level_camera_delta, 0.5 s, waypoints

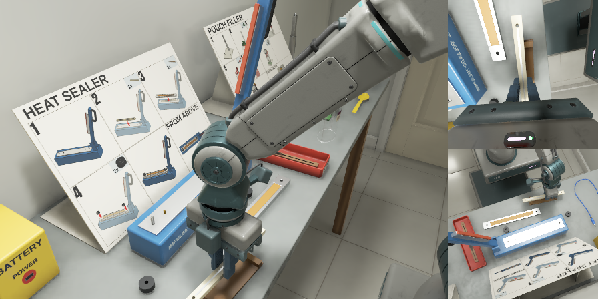R -2 492 393, 0 100 0, 78 0 -63, 15. Camera 544, 0 55 83, 100 0 0

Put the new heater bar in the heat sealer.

R442435637499487500492
